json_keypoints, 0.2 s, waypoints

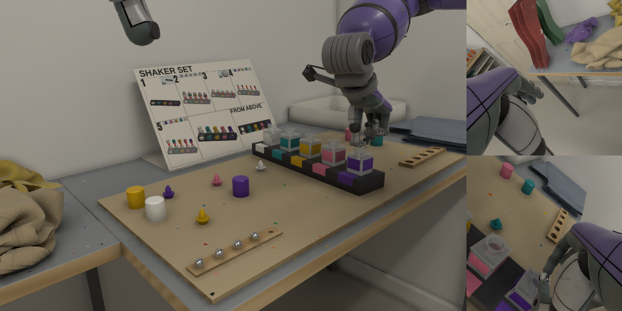R 326 -301 96, 0 0 -100, -37 -93 0, 3, tips 18 33 107, 18 59 108, 6 43 69, -10 42 61. L 430 329 332, 0 1 -100, -94 -34 0, 96, tips 15 12 123, 21 -106 124, 4 -106 125, -13 -107 122. Base. Camera 247 464 318, 43 -85 -30, -90 -44 -5
{"right": {"points": [326.1, -301.1, 216.2, 330.4, -290.3, 96.2, 321.7, -312.0, 96.2], "thumb": [17.7, 32.7, 106.7], "index": [18.2, 58.6, 108.1], "middle": [6.3, 43.4, 68.6], "ring": [-9.8, 41.6, 61.4]}, "left": {"points": [430.2, 328.7, 451.6, 375.8, 309.9, 331.4, 485.0, 348.9, 331.8], "thumb": [15.0, 12.0, 123.1], "index": [21.1, -105.7, 124.2], "middle": [4.0, -106.2, 125.3], "ring": [-12.5, -106.9, 121.5]}, "base": [0.0, 0.0, 0.000]}

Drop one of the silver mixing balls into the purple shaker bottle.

{"right": {"points": [326.3, -300.9, 216.2, 330.6, -290.2, 96.2, 321.9, -311.7, 96.2], "thumb": [17.7, 32.2, 106.2], "middle": [6.3, 43.4, 68.5], "ring": [-9.8, 41.6, 61.5]}, "left": {"points": [430.3, 328.8, 451.3, 375.9, 310.0, 331.1, 485.1, 349.0, 331.5]}, "base": [-0.1, 0.3, 0.000]}
